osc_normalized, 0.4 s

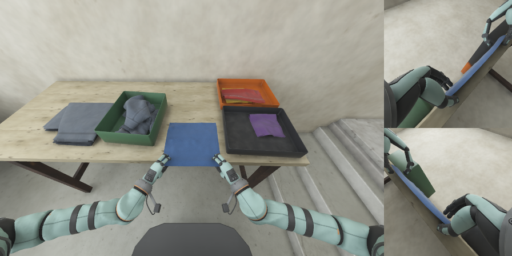R 404 -102 805, 69 34 -64, 58 28 77, 24, tips 13 21 104, 18 58 105, 3 58 105. L 404 106 804, 69 -34 -64, -58 28 -77, 24, tips 13 -21 105, 18 -58 105, 4 -58 105. Base. Head 0 40. Camera 166 0 1321, 64 0 -77, 0 -100 0

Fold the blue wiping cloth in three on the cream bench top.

[-0.016, -0.008, 0.015, 0.000, 0.000, 0.000, 0.65, -0.001, 0.030, 0.002, 0.000, -0.032, 0.000, 0.000, -0.032, 0.000, -0.010, 0.005, 0.015, 0.006, -0.009, -0.012, 0.69, -0.001, -0.039, 0.000, 0.000, 0.038, 0.000, 0.000, 0.036, 0.000, 0.000, 0.000, 0.000, 0.000, 0.000]
